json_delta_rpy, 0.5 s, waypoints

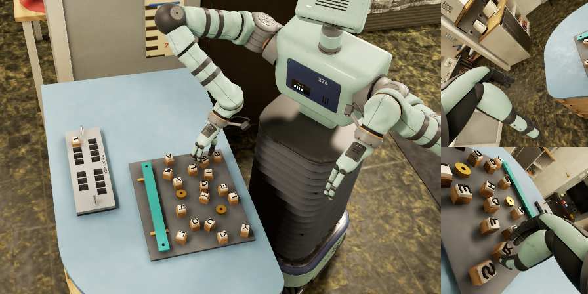R 425 -158 49, 0 0 -100, 99 -15 0, 29, tips 13 18 104, 18 60 105, 4 60 105. L 484 284 336, 0 0 -100, -100 0 0, 81, tips 13 10 103, 18 -89 104, 3 -90 105. Base. Camera 1359 541 1308, -57 -39 -72, -63 77 8

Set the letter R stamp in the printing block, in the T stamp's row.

{"right": {"position": {"x": 0.4, "y": -1.0, "z": -15.9}, "rotation": {"roll": 0.4, "pitch": 0.3, "yaw": -0.5}, "thumb": {"thumb_x": 0.1, "thumb_y": -0.2, "thumb_z": 0.0}, "middle": {"middle_x": 0.0, "middle_y": -0.3, "middle_z": 0.0}}, "left": {"position": {"x": -0.1, "y": 0.3, "z": 0.0}, "rotation": {"roll": 0.0, "pitch": -0.1, "yaw": 0.0}}}
